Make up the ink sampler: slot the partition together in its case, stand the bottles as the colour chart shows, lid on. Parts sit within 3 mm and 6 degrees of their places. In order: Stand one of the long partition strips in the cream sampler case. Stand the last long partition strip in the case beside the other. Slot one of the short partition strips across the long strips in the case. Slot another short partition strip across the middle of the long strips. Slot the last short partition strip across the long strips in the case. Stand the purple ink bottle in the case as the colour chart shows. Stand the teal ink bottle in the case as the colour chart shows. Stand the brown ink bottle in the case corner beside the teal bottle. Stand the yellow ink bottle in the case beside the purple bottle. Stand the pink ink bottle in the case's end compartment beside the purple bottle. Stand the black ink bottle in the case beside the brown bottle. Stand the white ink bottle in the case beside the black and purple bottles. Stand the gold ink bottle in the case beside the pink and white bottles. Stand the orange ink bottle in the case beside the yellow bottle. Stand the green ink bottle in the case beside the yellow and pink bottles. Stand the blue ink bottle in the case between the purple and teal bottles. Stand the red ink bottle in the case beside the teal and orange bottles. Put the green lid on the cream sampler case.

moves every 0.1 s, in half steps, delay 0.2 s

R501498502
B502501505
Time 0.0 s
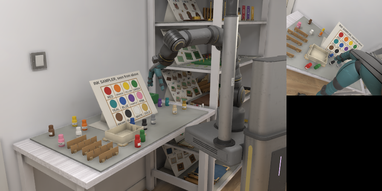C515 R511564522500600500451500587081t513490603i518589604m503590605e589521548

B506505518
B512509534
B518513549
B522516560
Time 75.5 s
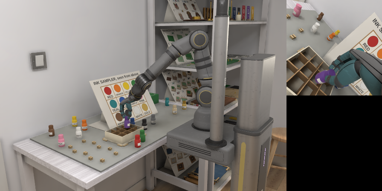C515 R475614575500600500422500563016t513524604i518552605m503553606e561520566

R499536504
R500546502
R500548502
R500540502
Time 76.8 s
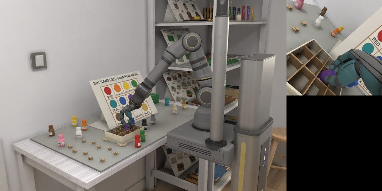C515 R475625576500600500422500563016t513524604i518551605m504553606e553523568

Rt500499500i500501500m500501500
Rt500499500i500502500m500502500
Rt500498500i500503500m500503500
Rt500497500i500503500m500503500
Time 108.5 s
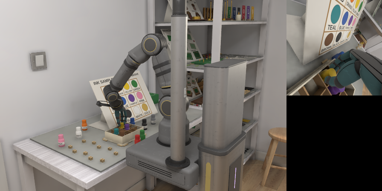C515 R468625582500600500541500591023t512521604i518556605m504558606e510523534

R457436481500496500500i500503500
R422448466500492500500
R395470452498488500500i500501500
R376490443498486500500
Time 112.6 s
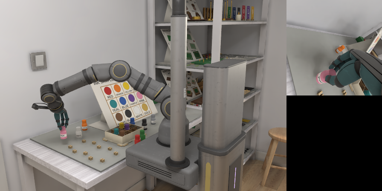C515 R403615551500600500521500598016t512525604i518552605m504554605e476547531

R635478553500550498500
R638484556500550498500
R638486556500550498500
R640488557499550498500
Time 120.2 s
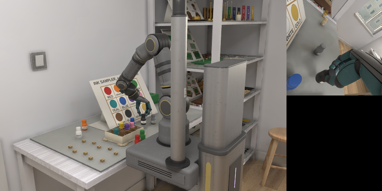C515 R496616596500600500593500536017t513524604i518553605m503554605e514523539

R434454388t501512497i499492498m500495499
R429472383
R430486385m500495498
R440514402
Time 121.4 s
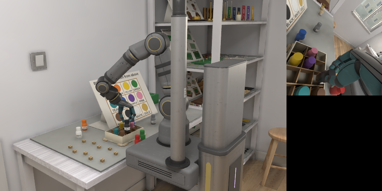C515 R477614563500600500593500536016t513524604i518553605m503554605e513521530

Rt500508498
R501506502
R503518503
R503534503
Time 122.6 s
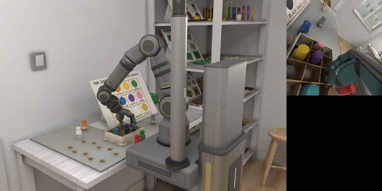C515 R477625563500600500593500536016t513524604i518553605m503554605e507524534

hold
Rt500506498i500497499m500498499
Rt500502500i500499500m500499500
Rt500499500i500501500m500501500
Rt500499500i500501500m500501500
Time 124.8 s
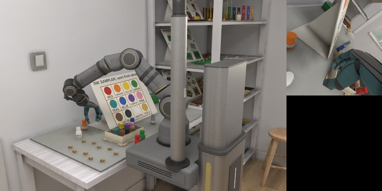C515 R431616570501600499574500567035t512516604i518563605m504563605e485539540

R446526511501486502500
R474522506
R491514504
hold
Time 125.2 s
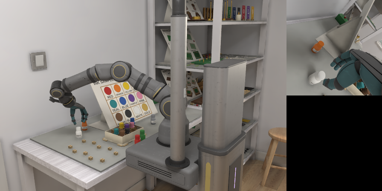C515 R415619573501600500564500577035t512516604i518563605m504563605e475552540

hold
hold
hold
R500510500t500506500i500494500m500494500
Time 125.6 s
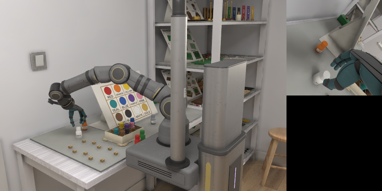C515 R414621573500600500563500577035t512516604i518563605m504563605e474553540

R500522500t500511500i500489500m500489500
R502532500t500505499i499497499m500498499
R501532502t500501500i499499500m500498500
R501522502t500503500i500497500m500496500
Rt500503500i500496500m500495500
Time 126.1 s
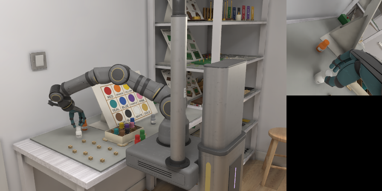C515 R414624573500600500563500577020t513523604i518555605m504556605e474554540

Rt500504500i500496500
Rt500503499i500498499m500499499
R502490500t501509498i500495499m500498499
R504472501t501513496i500493497m500496498
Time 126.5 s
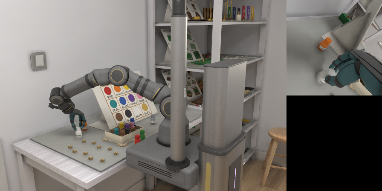C515 R414626573500600500563500577018t512523605i518554606m504554606e473555540

R512444501500502500500e517472504
R525420500500506500500t501509498i499494499
R554412499500512500500t501508498
R582418496498518500500t501509498i499494499m500495499
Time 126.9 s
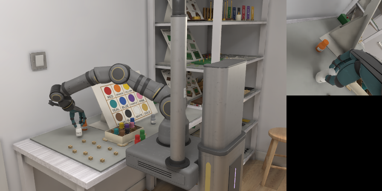C515 R414621573500600500564500577016t513525604i518554605m503554605e474553540

R609436495498522500500t501511497i500493498
R626458493498526500500t501512496i500492497
R634472493500528498500t501513496m500495498
R638480494500530498500
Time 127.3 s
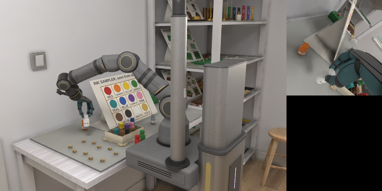C515 R427609573499600500571500571016t513525604i518553605m503554605e483541540

R638484494499532498500
R638486494499532498500
R638486494499532498500
R638486492498530500500
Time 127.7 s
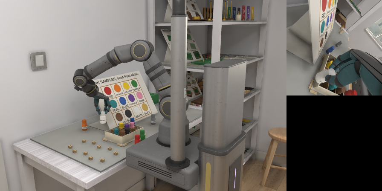C515 R449606572499600500581500558016t513525604i518553605m503554605e498529538

R634494493498530500500
R625506495498528500500
R600530495499522498500
R573548496500516498500
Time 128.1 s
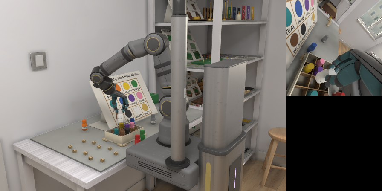C515 R471604571499600500590501544016t513525604i518553605m503554605e512522532

R542554498500510498500
R521548499
R510532501
R504518501t499508498i499495499m501496499
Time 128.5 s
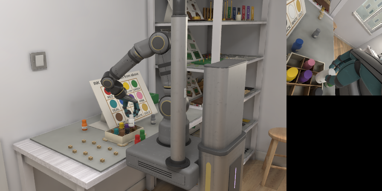C515 R482611570500600500593500536016t513525604i518553605m503554605e518520530

hold
hold
hold
hold
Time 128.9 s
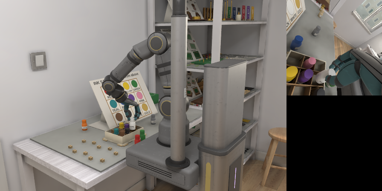C515 R483614570500600500593500536016t512525604i518553605m504554606e516521531

R501512502
R501526502
R501544502
R501552502
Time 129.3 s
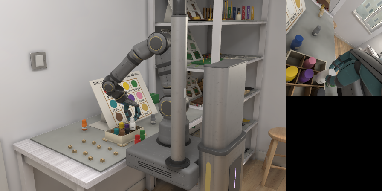C515 R483615570500600500593500536017t512525604i518553605m504554606e516521531

R501548502
R500536502t501510497
R500522500t501511497i500493498m500495498
hold
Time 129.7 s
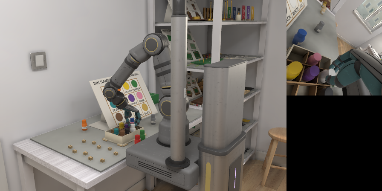C515 R483623570500600500593500536017t512525604i518553605m504554606e512522534

hold
Rt501509497i499495498m500496498
Rt501510497i499494498
Rt502512497m500495498
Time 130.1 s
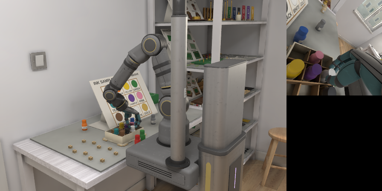C515 R483625570500600500593500536016t512525604i518553605m503554605e510523535

Rt501506499i500497499m500498499
Rt499500500i501500500m500500501
Rt500499500i500501500m500501500
Rt500498500i500501500m500502500
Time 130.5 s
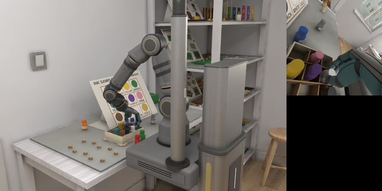C515 R483625570500600500593500536017t512524604i518553605m503554605e510523535

Rt500498500i500502500m500502500
Rt500497500i500503500m500503500
R501492502t500493500i500508500m500507500
R501478504t500494500
R512462518500498500500
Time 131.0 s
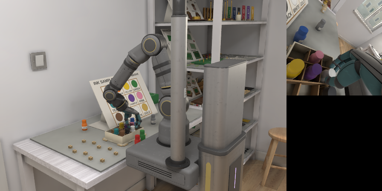C515 R483625570500600500593500536023t512521604i518557605m503557605e510523535

R530454543500492500500
R550460571500486500500t501500500
R568476596500482500500t501500500
R579490611500478500500
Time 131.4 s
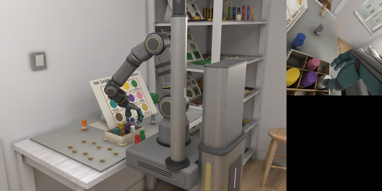C515 R486619574500600500593500538034t512516604i518563605m503563605e514522533

R585498619500478500500
R587500621500476498500
R587500621500476498500
R587500621502476499500
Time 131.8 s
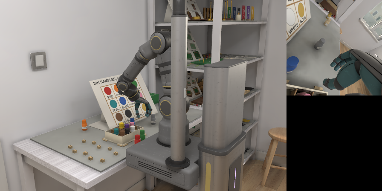C515 R498617591499600500588501548034t513516604i518563605m503563605e519521533

R588502622502476500500
R588502622502476500500
R588502624502476500500
R588502624502476499500
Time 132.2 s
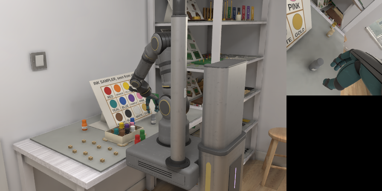C515 R511618611500600499581501559034t513516604i518563605m503563605e520521538

R588500624502476499500e510522567
R588502622502474499500
R588502624502476500500
R586502623502476500500
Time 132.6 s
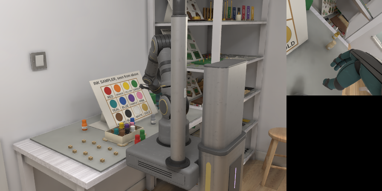C515 R525618630500600499572500569034t513516604i518563605m503563605e519524547

R586502623502476500500
R586502623502476500500
R588502624502476500500
R586502623502476500500
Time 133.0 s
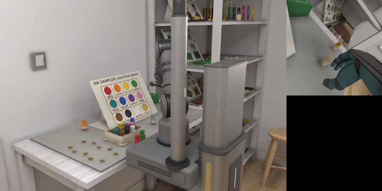C515 R539618650500600499562501578034t513516604i518563605m503563605e524530559

R586502623502476500500
R583502620504476501500
R582502616504476501500
R571508595504480501500
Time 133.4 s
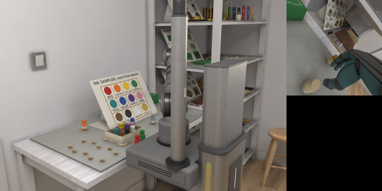C515 R552618670501600499551501586034t513516604i518563605m503563605e533541572

R551514565
R529516539502492500500
R513512520
hold
